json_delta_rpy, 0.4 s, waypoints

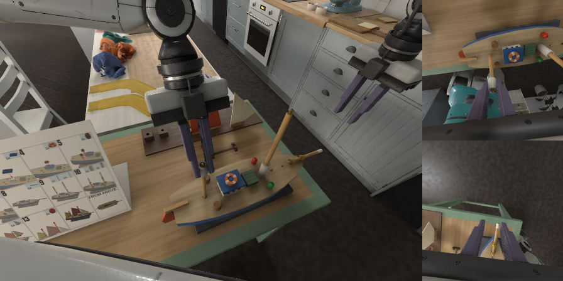R 573 -303 239, 1 1 -100, -85 -52 -1, 36. L 322 59 261, -35 -21 -91, 51 -86 0, 18. Base. Head 9 51. Camera 145 13 571, 62 10 -77, 16 -99 0

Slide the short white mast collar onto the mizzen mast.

{"right": {"position": {"x": 0.0, "y": -0.1, "z": -0.1}}, "left": {"position": {"x": 0.0, "y": -1.1, "z": -80.3}, "rotation": {"roll": 0.0, "pitch": -0.1, "yaw": 0.0}, "grip": 0.10}}
